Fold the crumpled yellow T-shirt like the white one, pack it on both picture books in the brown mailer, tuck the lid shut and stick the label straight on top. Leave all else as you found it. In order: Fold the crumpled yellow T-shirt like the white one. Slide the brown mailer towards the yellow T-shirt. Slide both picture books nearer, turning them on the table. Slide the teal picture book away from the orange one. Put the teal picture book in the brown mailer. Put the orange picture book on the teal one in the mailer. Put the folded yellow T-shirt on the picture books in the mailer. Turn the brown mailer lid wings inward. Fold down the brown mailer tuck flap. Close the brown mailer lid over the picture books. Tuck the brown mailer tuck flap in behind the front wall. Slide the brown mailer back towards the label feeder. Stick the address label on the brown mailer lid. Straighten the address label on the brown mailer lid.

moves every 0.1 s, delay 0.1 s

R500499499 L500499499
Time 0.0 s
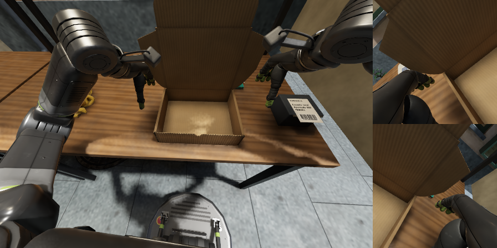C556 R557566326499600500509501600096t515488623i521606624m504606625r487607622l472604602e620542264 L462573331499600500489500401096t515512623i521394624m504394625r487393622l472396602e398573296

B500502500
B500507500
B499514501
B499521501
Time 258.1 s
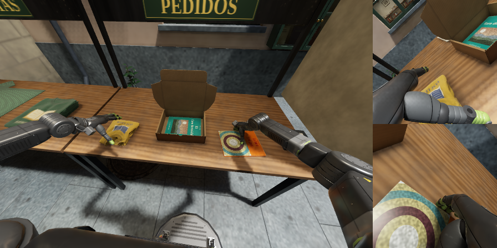C546 R580657372499599486499514599096t515486622i521610622m504611624r488610620l473602604e606586282 L400624353504599514472514405096t580510605i525364606m504357611r478356599l464381590e363556254

R499501473i500497501
R499501473
R499500473
R498500473m500496501
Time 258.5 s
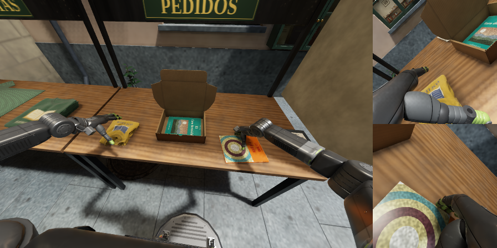C546 R580657363499599487499513599096t515485622i521609623m504610624r488610620l473602604e612586276 L400624353504599513472514405096t580510605i525364606m504357611r478356599l464381590e363556254

R497500474i499498501e513496486
R497501474
R497501474
R497501473i500499501
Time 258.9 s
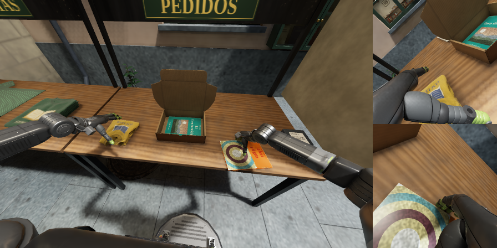C546 R578657353499599486499514599096t515486622i521608623m504609624r488610620l473602604e617584270 L400623353504599513472514405096t580510605i525364606m504357611r478356599l464381590e363556254

R497501474
R497501476
R498501479
R499500483i501500500
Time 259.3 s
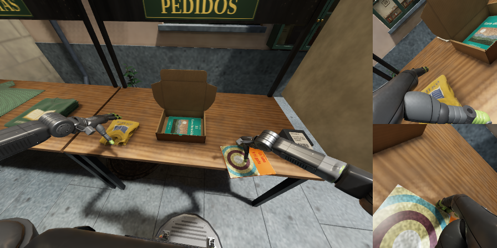C546 R577657344499599487499513599096t515486622i521608623m504609624r488610620l473602603e621584264 L400623353504599514472514405096t580510605i525364606m504357611r478356599l464381590e363556254

R500500488i501501499
R500500493i500501499m500496500
hold
hold
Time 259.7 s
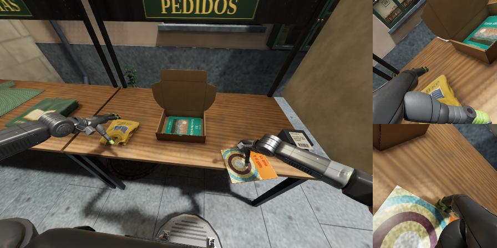C546 R577657339499599486499514599096t515486622i521608623m504609624r488610620l473602603e623584261 L400623353504599514472514405096t580510605i525364606m504357611r478356599l464381590e363556254

hold
Rm500498501
R501494500501500500500
R501483499503499500500
R501474497508499500500
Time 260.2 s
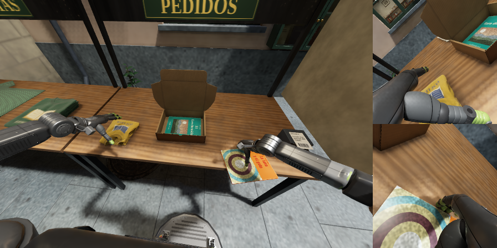C546 R577657339499599486499514599096t515486622i521608623m504608624r488610620l473602603e623583261 L400623353504599514472514405096t580510605i525364606m504357611r478356599l464381590e363556254

R501473494513499500500m500501500
R502480486517499500500m500502500
R503484478520499501500
R504488467520498501500
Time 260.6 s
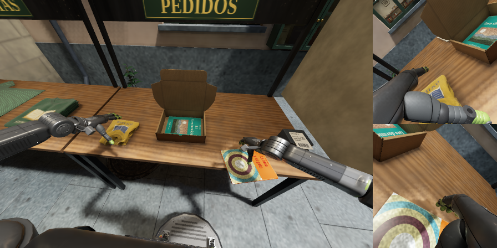C546 R577648338500600501498499600096t515486622i521608623m504607624r488610620l473602603e627581254 L400623353504599514472514405096t580510605i525364606m504357611r478356599l464381590e363556254

R504490460521498501500m500501499
R503493455521499500500
R502496455520499501500
R502498458520499501500
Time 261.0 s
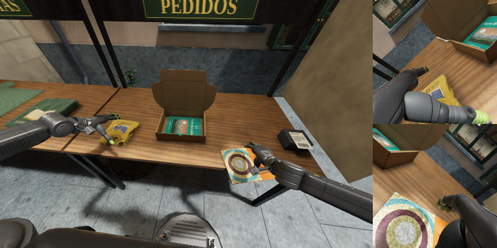C546 R578644325499596528496472596096t515486622i521608623m504609624r488609620l473603603e633577236 L400623353504599514472514405096t580510605i525364606m504357611r478356599l464381590e363556254

R503499461520498501500
R503502465520498501500
R502505467520498501500
R501510468520499501500e497509492
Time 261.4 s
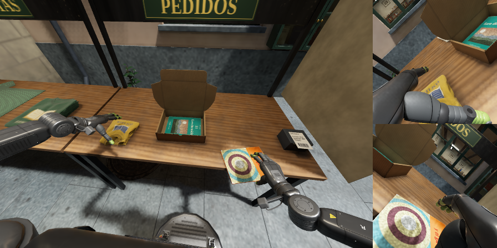C546 R579642311497586551495449586096t515486622i521608623m504609623r488609620l473603603e634572225 L400623353504599514472514405096t580510605i525364606m504357611r478356599l464381590e363556254

R501513469521499501500e495516495
R500515471521499502500e493524496
R500517474520498502500
R501518478520498501500l500502498
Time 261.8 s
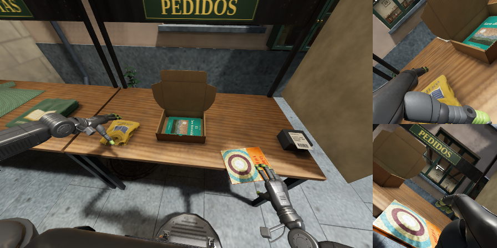C546 R579646301495569572494428569096t515486622i521608623m504609623r488609620l472603603e633578222 L400624353504599514472514405096t580510605i525364606m504357611r478356599l464381590e363556255

R503517484520499501500
R505518490520499502500
R508517495520498502500l500502499
R510518497520498502500
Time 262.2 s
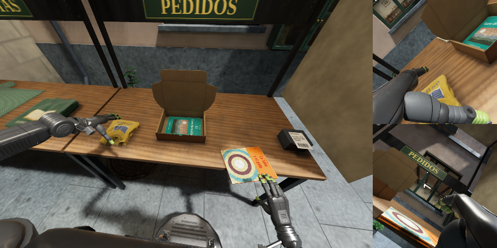C546 R580651294492547588495412547096t515486622i521608623m504609623r488609620l473602603e628590221 L400623353504599514472514405096t580510605i525364606m504357611r478356599l464381590e363556254

R511519498520498502500
R509518499518498502500l499504498
R506515501516498501500
R503512505513499501500
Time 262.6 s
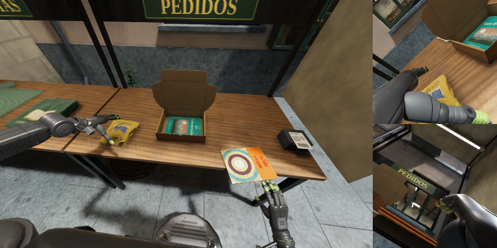C546 R583657293488523597496403523096t515486622i521608623m504609623r488609620l473605602e620603223 L400623353504599514472514405096t580510605i525364606m504357611r478356599l464381590e363556254

R500509510510500501500l499502498
R499505511507500501500
Rl500501499
hold
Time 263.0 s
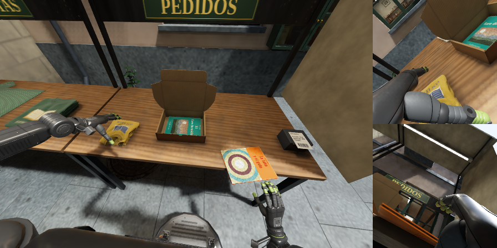C546 R583660296487508599497400508096t515485622i521608623m504609623r488609620l472605602e613612226 L400623353503599514472514405096t580510605i525364606m504357611r478356599l464381590e363556254

hold
Rl499502499
Rl499502499
R501501502
Rl499503498
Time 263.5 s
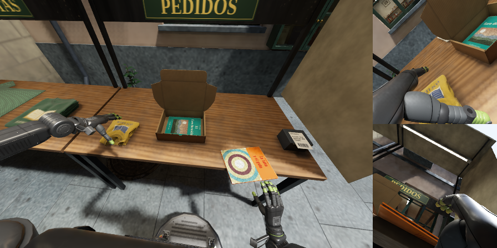C546 R583660296487507599497400507096t515486622i521608623m504609623r488609620l472605602e612612226 L400623353504599514472514405096t580510605i525364606m504357611r478356599l464381590e363556254

R500501502l500502499
hold
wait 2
R501500506t500505502i500496502m500496502r500494501l500494503
R501500512t500510503i500491503m500490502r500489501l500490506
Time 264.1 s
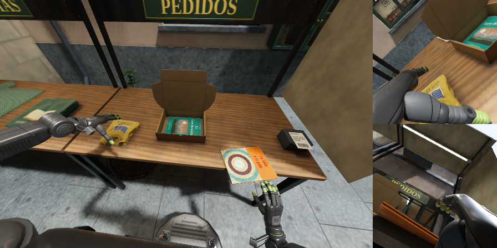C546 R583661297487507599498400507096t515485622i521608623m504609623r488609620l472607600e612613226 L400623353504599514472514405096t580510605i525364606m504357611r478356599l464381590e363556254

R500500520501500500500t500511502i500489502m500489501r500489501
R500501524t500508501i500491501m500489500r500489500
R498501526501500500500i500491500m500488500r500488500l500496502
R498501526501500500500t500506500i500488500m500487500r500488500l501493503
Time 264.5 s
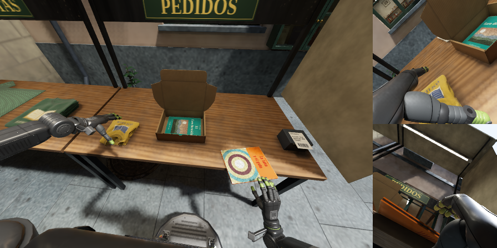C546 R583661303487506599497400506086t515496624i521597625m504598625r488597622l472598606e610614229 L400623353504599514472514405096t580510605i525364606m504357611r478356599l464381590e363556254

R498501523t500510500i500487500m500488500r500489500l501490503
R499501520501500501500t500512500i500495500m500495500r500495500l500489502
R499501515t500510500i500495500m500496500r500496500l500496501
R499500511501501500500t500507500i500495500m500497500l500497500
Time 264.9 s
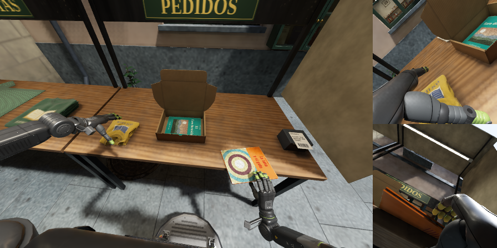C546 R582661311487505599498400505063t515506624i521584625m504584625r488584621l473587609e608616234 L400623353504599514472514405096t580510605i525364606m504357611r478356599l464381590e363556254

R500500506t500501500i500498500m500498500l500499500
Rt500504500i500498500m500499500
Rt500501500i500501500
Rt500501500
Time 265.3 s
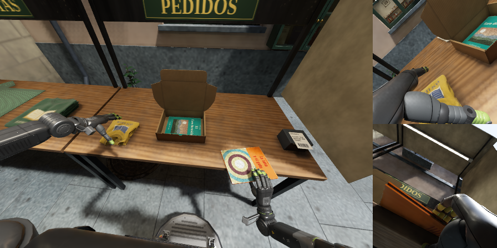C546 R582661314488504599498400504054t515512624i521581625m504582625r488582621l472584609e606617236 L400623353504599514472514405096t580510605i525364606m504357611r478356599l464381590e363556254

Rt500499500
Rt500505500i500495500m500495500r500495500l500496500
Rt500505500
Rm500495500r500495500l500496500
Rt500504500i500495500m500495500r500495500l500496500
Rt500504500i500495500m500495500r500495500l500496500
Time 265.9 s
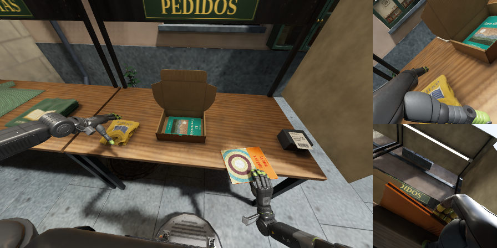C546 R582661314488504599498400504045t515517624i521577625m504577625r488577622l472580609e606617235 L400623353504599514472514405096t580510605i525364606m504357611r478356599l464381590e363556254

Ri500495500m500495500r500495500l500496500
Rt500504500i500495500m500495500r500495500l500496500
Rt500504500i500495500m500495500r500495500l500496500
Rt500504500i500495500m500495500r500495500l500496500
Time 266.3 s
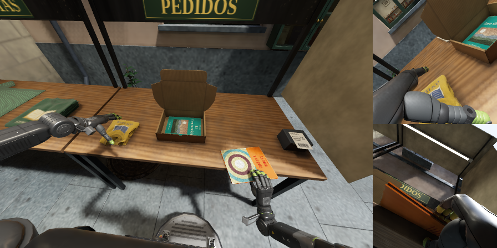C546 R582661314488504599498400504035t515521624i521571625m504571625r488571622l472575609e606617235 L400623353504599514472514405096t580510605i525364606m504357611r478356599l464381590e363556254

Rt500504500i500495500m500495500r500495500l500495500
Rt500504500i500495500m500495500r500495500l500495500
Rt500505500i500495500m500495500r500495500l500495500
Rt500505500i500495500m500495500r500495500l500495500
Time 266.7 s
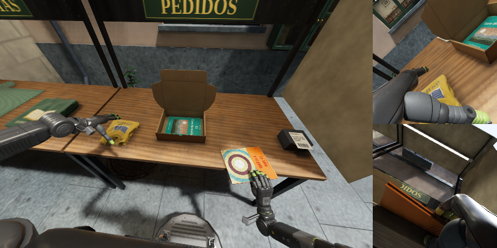C546 R582661314488504599498400504025t515525624i521565625m504565625r488565622l472570609e606617235 L400623353504599514472514405096t580510605i525364606m504357611r478356599l464381590e363556254

Rt499505500i500495500m500495500r500495500l500494500
Rt499505500i500495500m500495500r500495500l500494500
Rt500505500i500495500m500495500r500495500l500494500
Rt500505500i501500500m500500499r500495500l500494500
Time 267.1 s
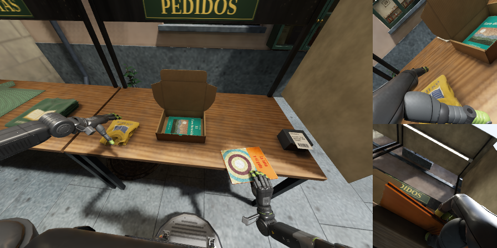C546 R582661314488504599498400504013t515531625i521560626m504559625r488559622l472563609e606617235 L400623353504599514472514405096t580510605i525364606m504357611r478356599l464381590e363556254

Rt500505500m500501500r500501500l501494500
Rt500505500r500501499l501494500
Rt500505500r500501499
Rt500501500i499498500m500499500r500499500l500499499
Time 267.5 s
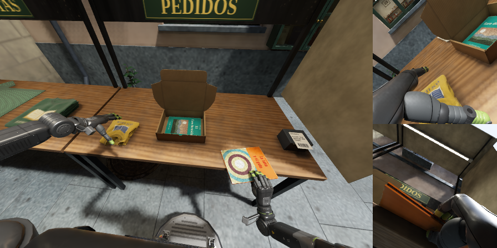C546 R582661314488504599497400504008t515537625i522560626m504560626r488559622l472557610e606617236 L400623353504599514472514405096t580510605i525364606m504357611r478356599l464381590e363556254

Rt501512495i499492497m500496498r500499500
Rt503524489i499486495m500493497r500497499l501498499
Rt504531484i499483493m501491496r500495498l501497499
hold
hold
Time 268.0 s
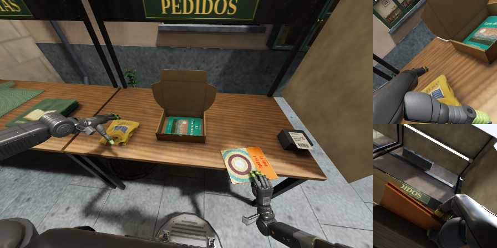C546 R582661314488504599497400504003t515540624i521558625m504558625r487558622l472557609e606617235 L400623353504599514472514405096t580510605i525364606m504357611r478356599l464381590e363556254

R501497500498499501500
R501493500495500500500t503529486
R501485501492500500500
R502480501489500499500
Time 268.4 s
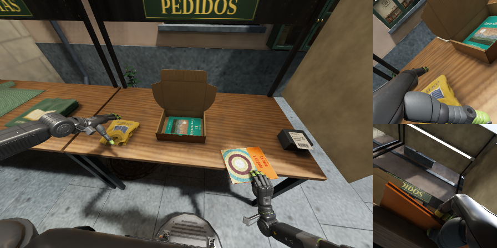C546 R582660314488508599497400508003t515539624i521557625m505558625r487557621l472556609e608616235 L400623353504599514472514405096t580510605i525364606m504357611r478356599l464381590e363556254

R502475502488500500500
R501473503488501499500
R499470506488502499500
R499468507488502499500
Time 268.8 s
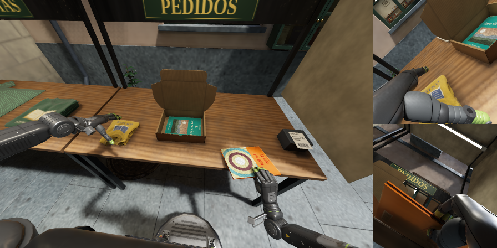C546 R582652315489524597495403523003t515539624i521557625m505557625r487557621l472556609e619605231 L400623353503599514472514405096t580510605i525364606m504357611r478356599l464381590e363556254

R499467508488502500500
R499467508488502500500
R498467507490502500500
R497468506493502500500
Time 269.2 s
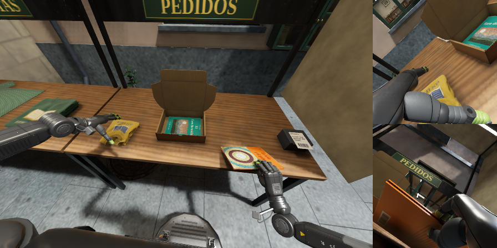C546 R582640318492539592495408539003t515539624i521558625m505557625r487557621l472556609e627592228 L400623353503599514472514405096t580510605i525364606m504357611r478356599l464381590e363556254

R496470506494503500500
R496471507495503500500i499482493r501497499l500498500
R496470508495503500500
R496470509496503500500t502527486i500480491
